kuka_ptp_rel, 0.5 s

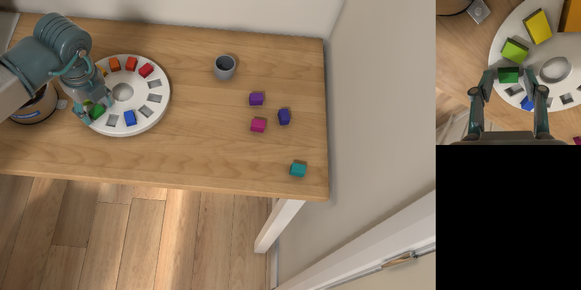R joints 33 87 104 113 0 -87 -86, 614 -373 36, 0 0 -100, 80 -61 0, 48. Torso joints 605. Base. Camera 186 -641 801, 43 -1 -90, 7 -100 4

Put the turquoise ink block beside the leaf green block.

PTP_REL {A1 1.66, A2 1.95, A3 3.7, A4 3.6, A5 0.00, A6 -1.95, A7 1.59}
